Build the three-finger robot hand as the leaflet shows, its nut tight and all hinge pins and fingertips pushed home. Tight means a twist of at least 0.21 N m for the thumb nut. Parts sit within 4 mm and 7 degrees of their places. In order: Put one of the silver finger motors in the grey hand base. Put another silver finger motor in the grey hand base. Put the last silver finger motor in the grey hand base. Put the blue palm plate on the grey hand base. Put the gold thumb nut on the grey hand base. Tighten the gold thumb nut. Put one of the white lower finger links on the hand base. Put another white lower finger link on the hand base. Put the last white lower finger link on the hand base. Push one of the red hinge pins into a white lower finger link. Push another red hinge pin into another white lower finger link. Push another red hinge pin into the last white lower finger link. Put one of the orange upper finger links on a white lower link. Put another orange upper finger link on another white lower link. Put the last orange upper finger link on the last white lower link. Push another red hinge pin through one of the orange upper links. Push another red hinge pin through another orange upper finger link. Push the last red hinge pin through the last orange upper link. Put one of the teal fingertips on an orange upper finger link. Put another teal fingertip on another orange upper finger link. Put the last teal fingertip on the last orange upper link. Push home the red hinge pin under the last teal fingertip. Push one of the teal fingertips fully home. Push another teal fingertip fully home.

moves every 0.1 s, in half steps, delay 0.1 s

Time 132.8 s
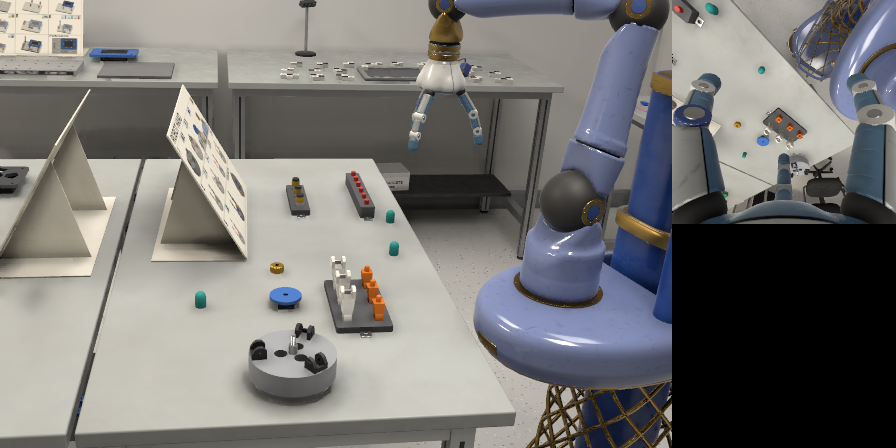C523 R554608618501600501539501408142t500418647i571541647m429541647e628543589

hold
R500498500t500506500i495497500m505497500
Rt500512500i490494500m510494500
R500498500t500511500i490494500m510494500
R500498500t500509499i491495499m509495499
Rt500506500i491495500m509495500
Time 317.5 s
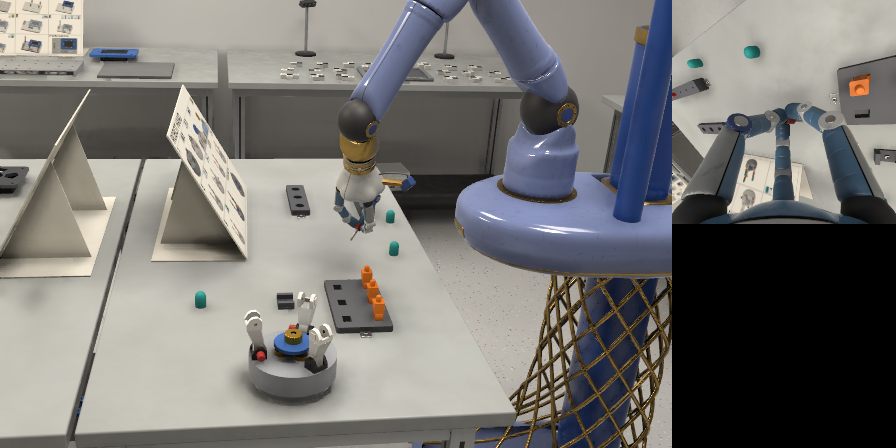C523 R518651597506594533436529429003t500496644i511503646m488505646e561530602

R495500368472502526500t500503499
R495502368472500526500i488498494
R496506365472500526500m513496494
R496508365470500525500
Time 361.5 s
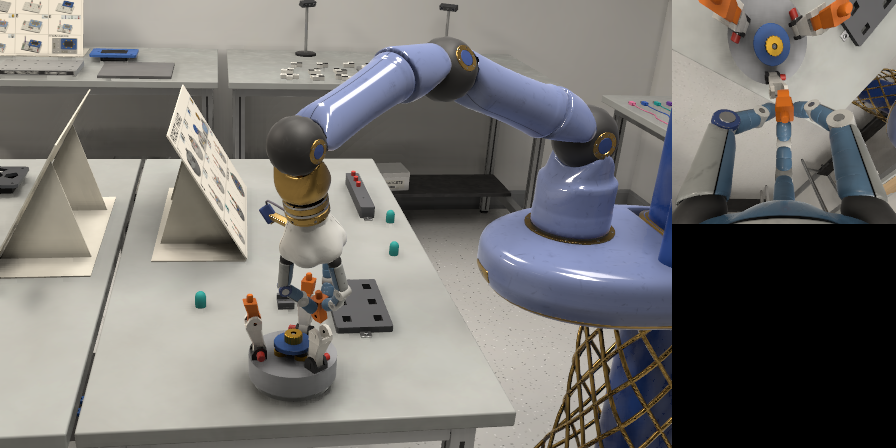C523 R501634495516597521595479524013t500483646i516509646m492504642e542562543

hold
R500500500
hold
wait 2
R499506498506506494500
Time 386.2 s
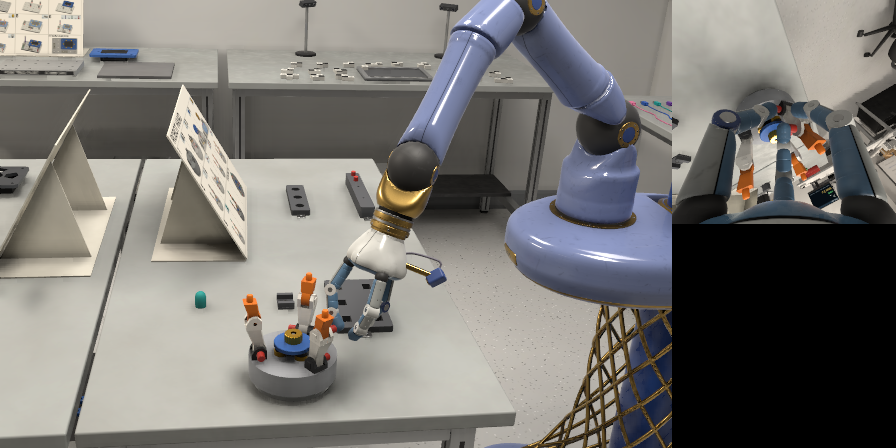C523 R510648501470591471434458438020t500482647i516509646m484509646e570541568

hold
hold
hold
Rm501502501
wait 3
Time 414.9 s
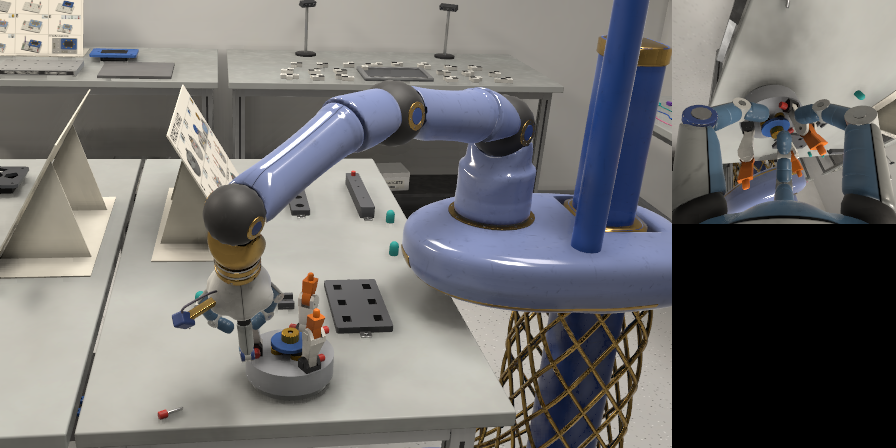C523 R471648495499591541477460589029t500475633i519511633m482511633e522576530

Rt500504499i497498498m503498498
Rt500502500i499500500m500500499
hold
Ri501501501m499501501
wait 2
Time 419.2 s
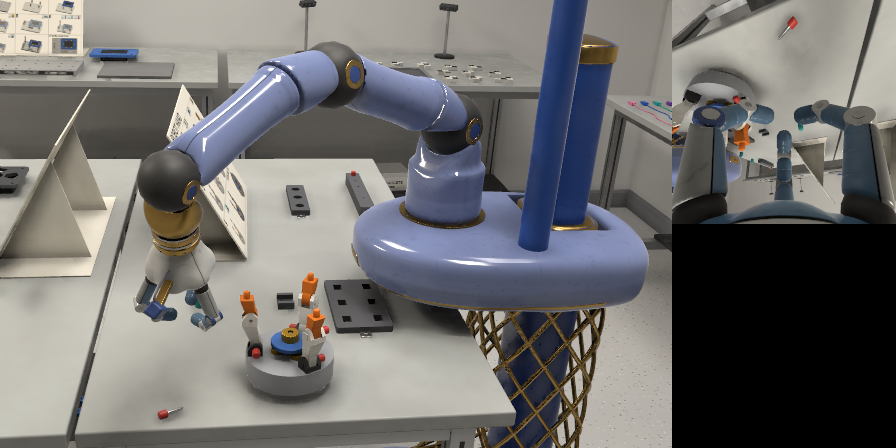C523 R451642494499594535414482548026t500479633i518511633m482511633e499562536

R503518498492422472500
R501520495492420472500
R497518495493420474500e479510515
R495518491495420475500e479516515
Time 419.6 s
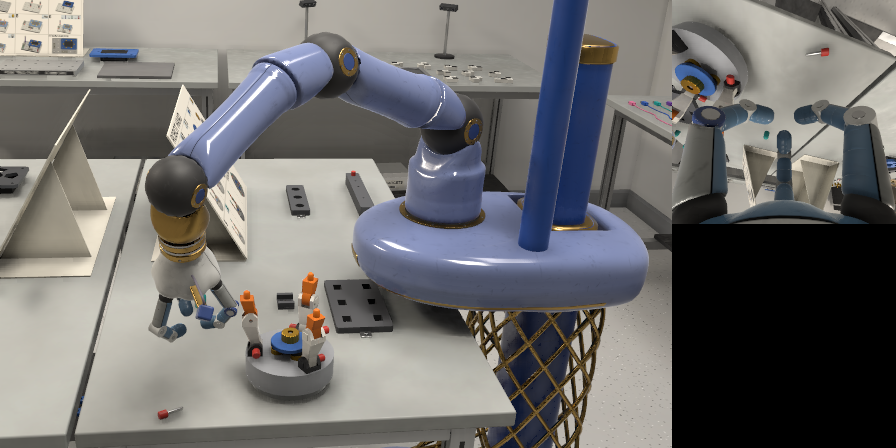C523 R452646492500596530400502493026t500479633i518511633m482511633e496562539

R492516491493422476500
R491516489493420476500
R491516489494420478500
R491516489492420479500
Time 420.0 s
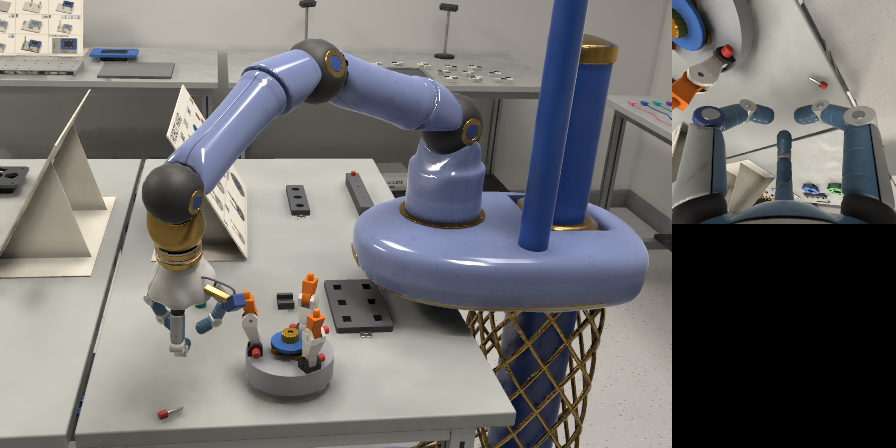C523 R451650489501597526422517440026t500479633i518511633m482511633e492566541

R491516489492418479500
R489514490491418482500
R489514490492418484500
R489514490492418484500
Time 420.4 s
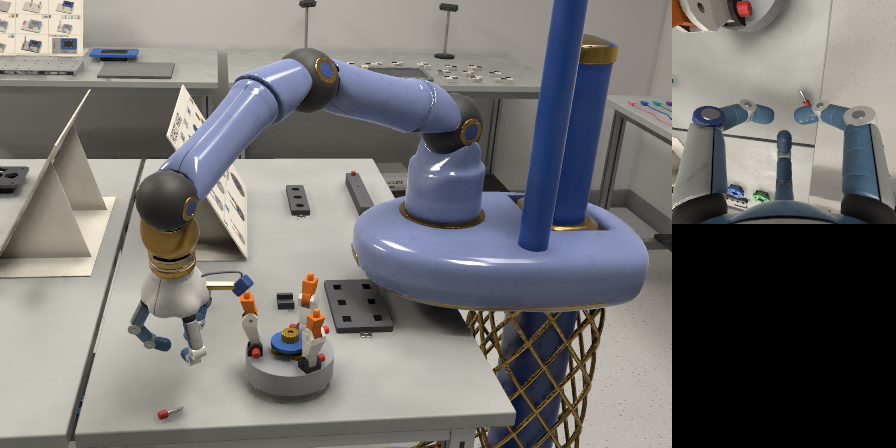C523 R450653486501598521471520406026t500479633i518511633m482511633e490569543

R490514487493418485500
R491516489493418485500
R490518492493418488500
R490518492493418488500e486520515
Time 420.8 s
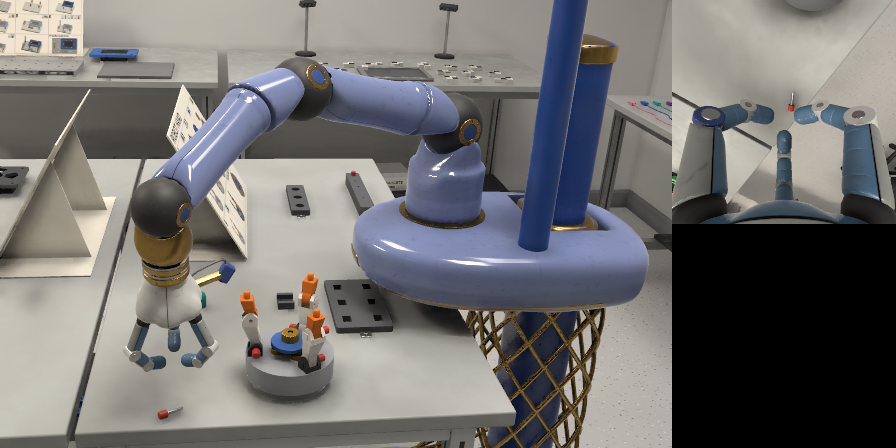C523 R449656484501599517531515406026t500479633i518511633m482511633e487573544

R490518492493418488500
R490516492492418491500
R493516492493418492500
R493518492493416492500
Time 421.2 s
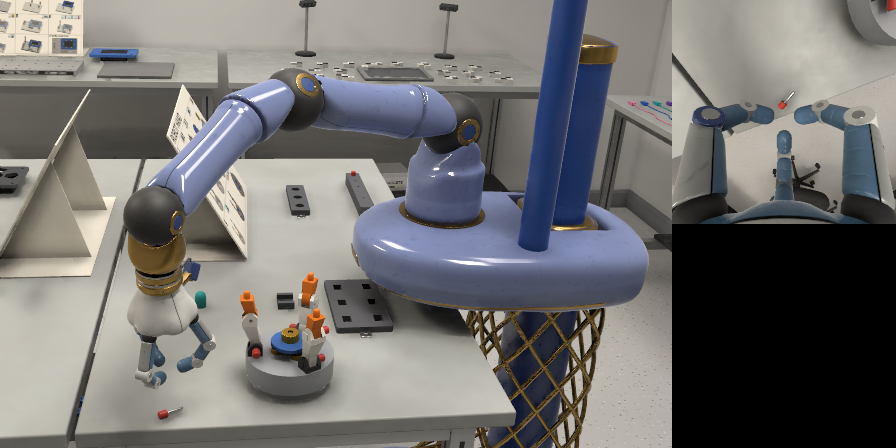C523 R448660484500599512579507440026t500479633i518511633m482511633e485577546

R491520493493416492500
R491520493491416493500
R494520494492416495500
R495522496492420498500
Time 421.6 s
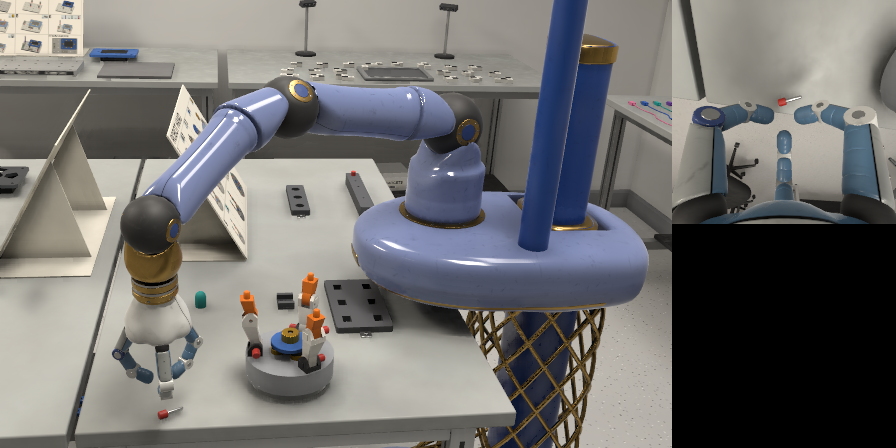C523 R446664483500600507600500496026t500479633i518511633m482511633e483581547

R495522496492424498500e485522518
R496524498495438499500e491520512
R497524499496452500500e492516507
R501526497497470499500e497518502
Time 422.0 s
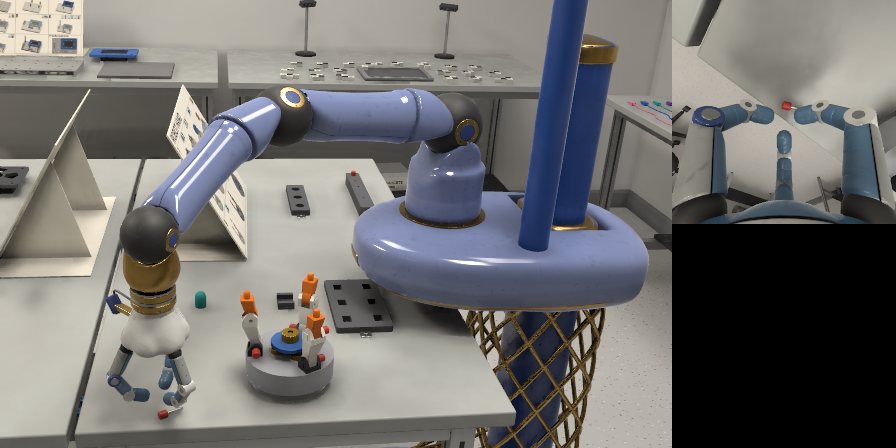C523 R445669483499600502589500545026t500479633i518511633m482511633e481585549

R501526497497484499500
R500518500
R500508500
R500500500
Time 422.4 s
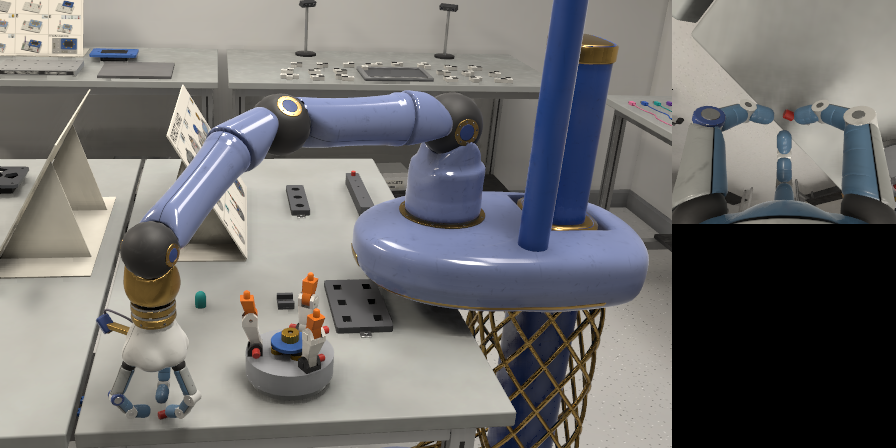C523 R444673483499600501584500554026t500479633i518511633m482511633e481588549

hold
hold
R501508502500494500500
R501518502501488502500
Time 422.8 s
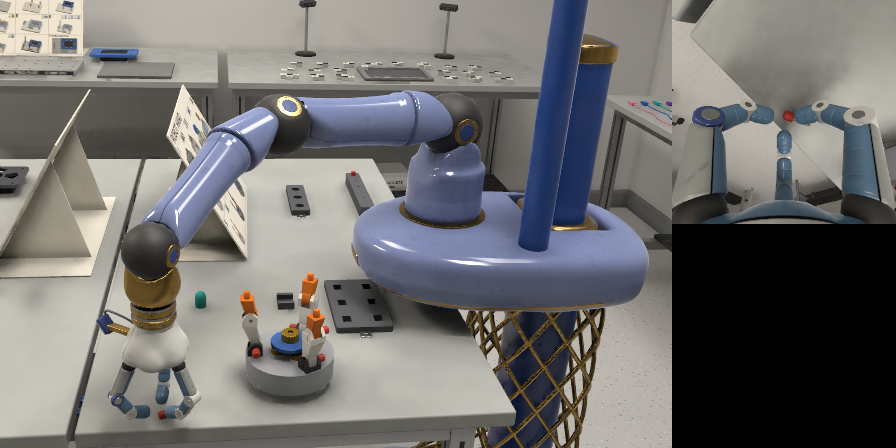C523 R445674483499600500583500555026t500479633i518511633m482511633e481588549

R500522500501490502500
R499518498500496500500
R500512500
R498506501
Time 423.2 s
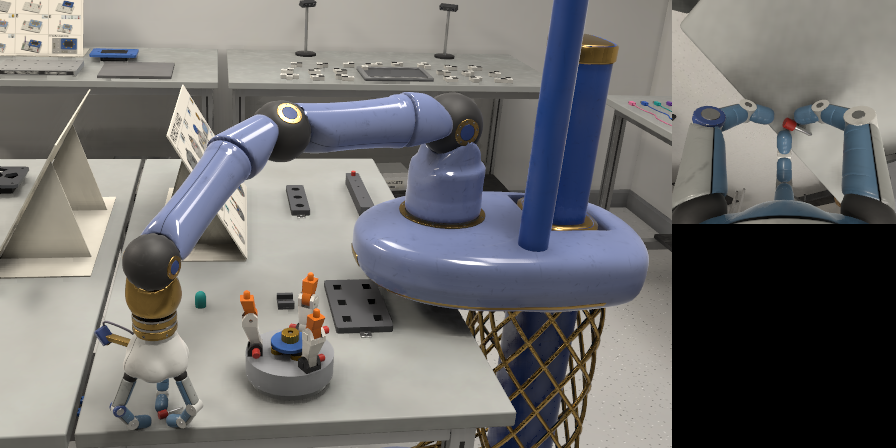C523 R444677483499600501581501559025t500480633i518511632m482511632e481590549

hold
R501506502t500499500m499500500
hold
Rm499500501
Rt500499501i501500501
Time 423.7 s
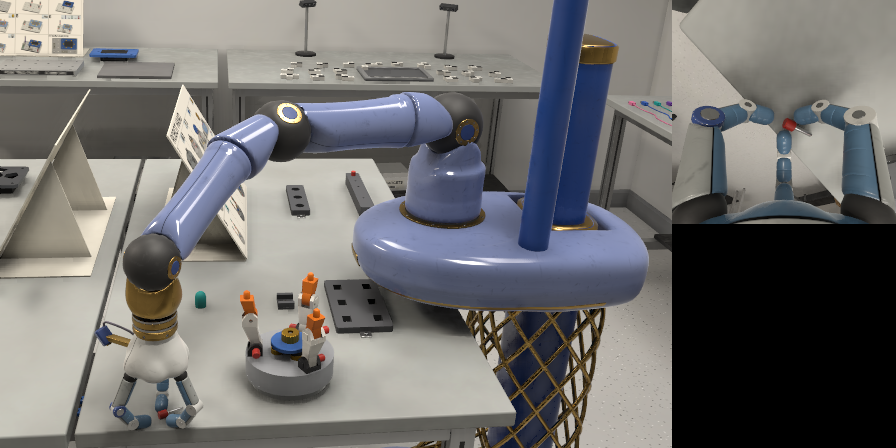C523 R444677483499600500581501559025t500479632i518510632m482510632e481590549

hold
R498506501t500502501i499499501m501499501
Rt500504501i496498501m503498501
Rt500504501
Rt500504501i496498501m504498501
R501506502t500503500i496498500m504498500
Rt500503500i496498500m504498500
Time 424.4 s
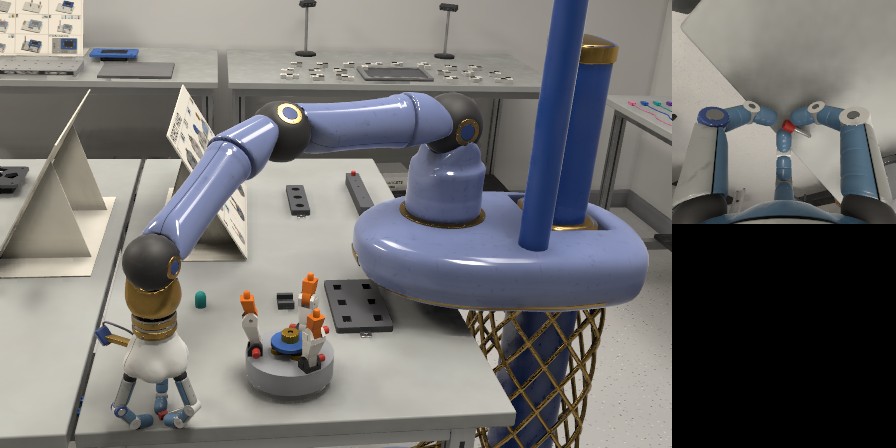C523 R444677483499600500581501559016t500484632i514508632m486508632e481590549

Rt500503500i496498500m504498500
Rt500503501i501501501m499501501
Rt500504501
Rt500504500
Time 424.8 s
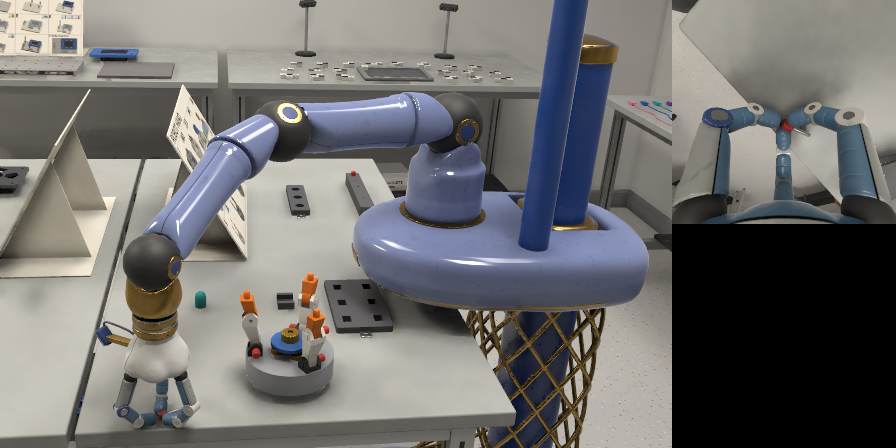C523 R444677483499600500581501559011t500488632i512506632m488507632e481590549

Rt500504501
Rt500504501
Rt500504501
Rt500499500i499499500m501499500
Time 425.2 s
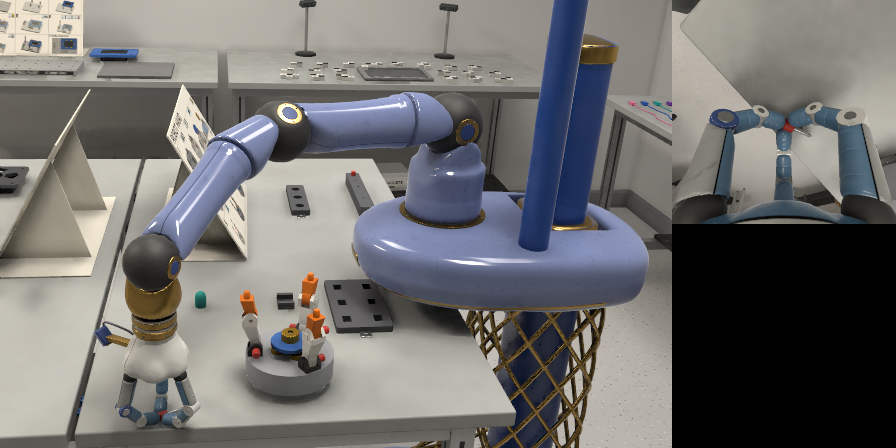C523 R444677483499600500581501559008t500493632i513507632m487507632e481590549

Rt500500499i496498498m504498498
hold
Rt500502499i495498498m504498498
hold
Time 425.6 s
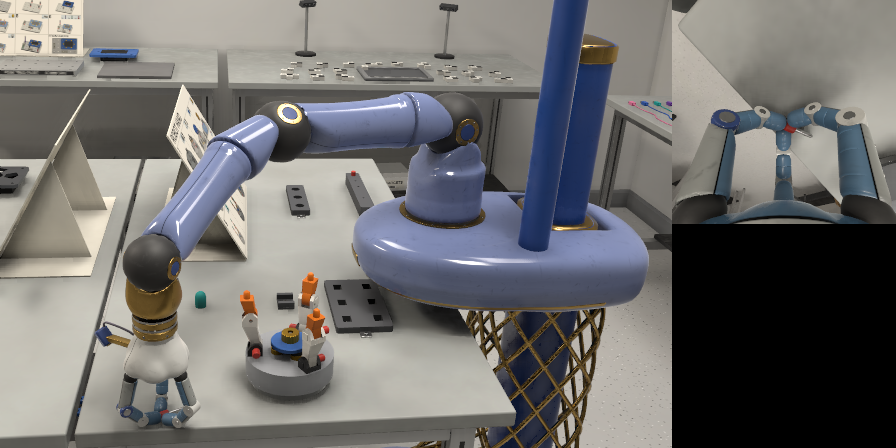C523 R444678483499600501581501559006t500494631i512506631m488506631e481590549

R498496501
R498488501
R498484501t500501499m504499498
R500482500
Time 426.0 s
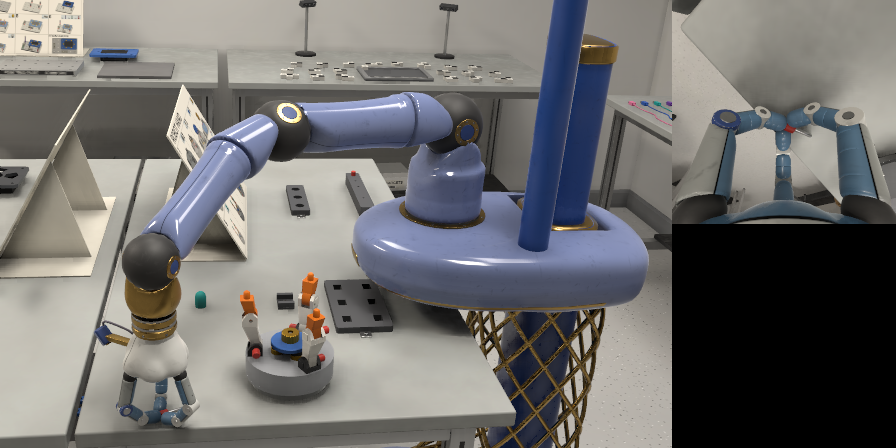C523 R444676483499600501581501559005t500494631i511506632m488506631e481589549

R500482500
R500484500
R500488500
R500492500m505499498
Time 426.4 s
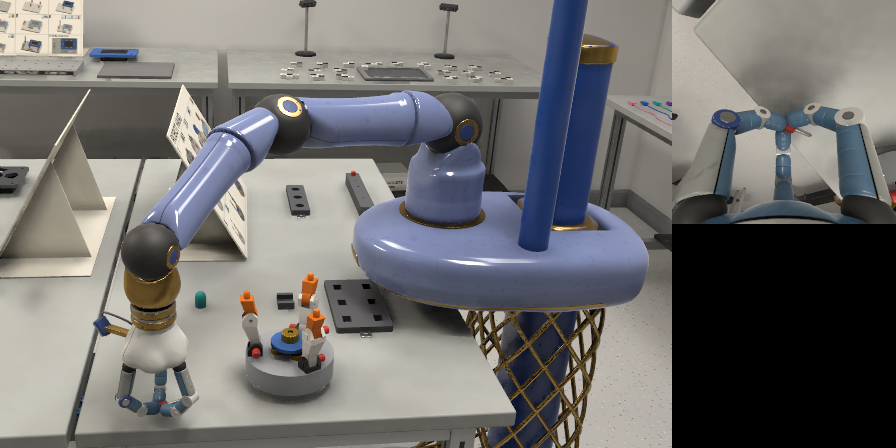C523 R444673483499600501581501559005t500494631i511506632m488506631e481587549

hold
hold
hold
R503478501
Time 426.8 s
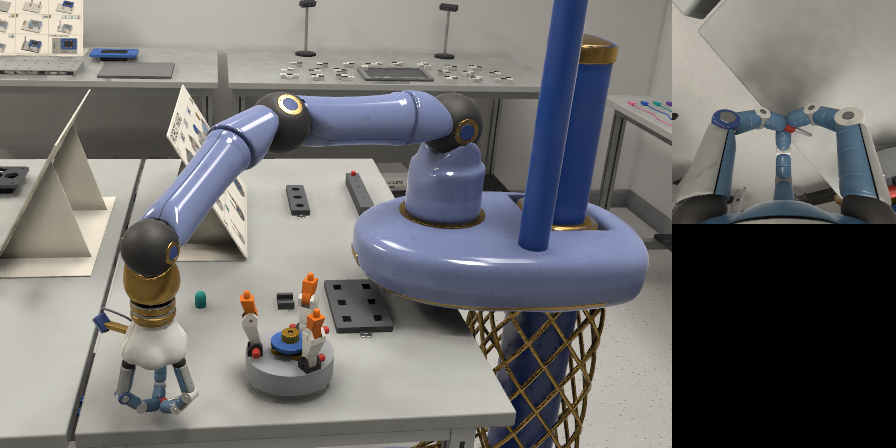C523 R444672483499600501581501559005t500494631i511506632m488506632e481587549

R505454504500502500500
R508432514500510500500
R514420527499520498500
R524412544499532498500e494422560
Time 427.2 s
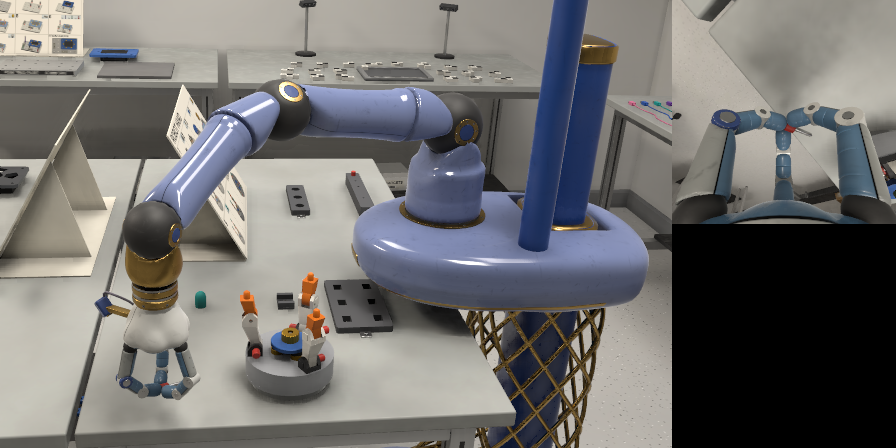C523 R445662485499600500583501555005t500494631i512506632m488506632e480576554

R534406561501544497500t500501500
R545412575500550496500
R554418586500552496500
R559428595501552495500t500501499
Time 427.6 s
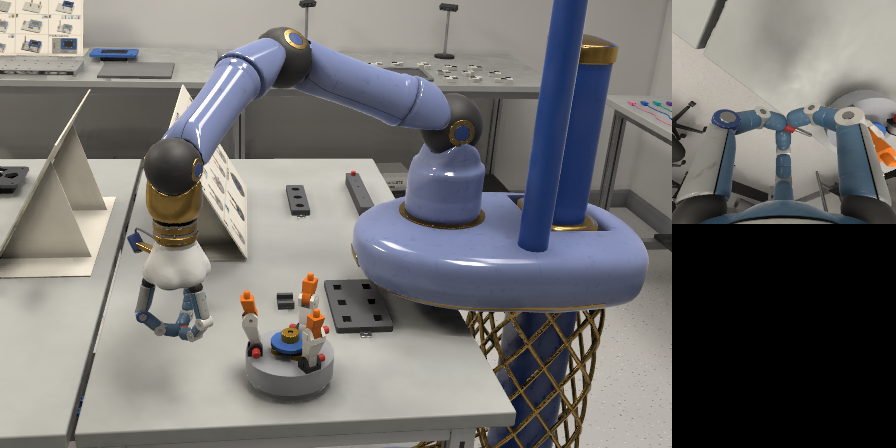C523 R454644497499600499596501526005t500494632i512506632m488506632e482556572

R563442597501552495500
R567460600501552495500
R570478601503550493500e556428574
R567504593503546493500e549446559
